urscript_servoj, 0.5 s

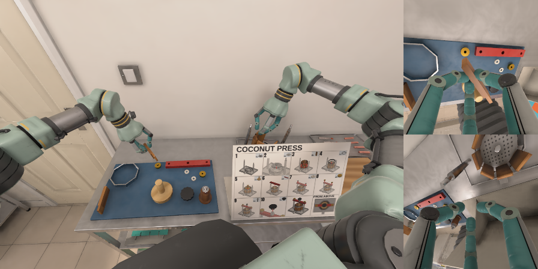R joints 93 75 -89 85 -108 109 -36, 452 -480 216, 3 29 -96, -98 -19 -9, 25, tips 0 -20 147, 18 10 146, -18 10 147. L joints 89 14 -91 66 -106 90 -51, 598 4 172, -1 -28 -96, 26 -93 26, 7, tips 0 15 147, 7 -7 144, -7 -7 144. Torso joints 440. Base. Head -24 41. Camera 103 -37 633, 68 -30 -66, -41 -91 0
servoj([1.6318, 1.3156, -1.5515, 1.4846, -1.8936, 1.9003, -0.6349]) # right
rq_move(211) # right
set_thumb([0.000, -0.020, 0.147]) # right
set_index([0.018, 0.010, 0.146]) # right
set_middle([-0.018, 0.010, 0.147]) # right
servoj([1.5567, 0.2362, -1.5930, 1.1498, -1.8580, 1.5790, -0.8849]) # left
rq_move(242) # left
set_thumb([0.000, 0.015, 0.147]) # left
set_index([0.007, -0.007, 0.144]) # left
set_middle([-0.007, -0.007, 0.144]) # left
set_torso([0.440])
set_base([0.000, 0.000, 0.0000])
set_head([-0.4201, 0.7225])

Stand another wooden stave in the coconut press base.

servoj([1.5651, 1.1522, -1.3898, 1.5062, -1.6357, 1.8223, -0.2620]) # right
set_thumb([0.000, -0.020, 0.146]) # right
set_index([0.018, 0.011, 0.146]) # right
servoj([1.4556, 0.2383, -1.3606, 1.3462, -1.8534, 1.4553, 0.0681]) # left
rq_move(255) # left
set_thumb([0.000, 0.005, 0.141]) # left
set_index([0.002, -0.001, 0.140]) # left
set_middle([-0.001, -0.001, 0.140]) # left
set_base([0.000, 0.000, 0.0003])
